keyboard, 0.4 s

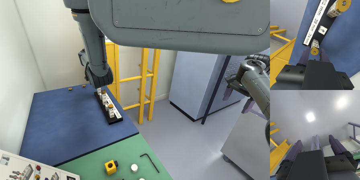R 498 360 517, 0 100 0, 27 0 -96, 94. L -247 423 825, 1 100 0, -73 0 -69, 38. Base. Camera 538, 2 50 87, 100 -3 0

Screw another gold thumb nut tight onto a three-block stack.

L> q48
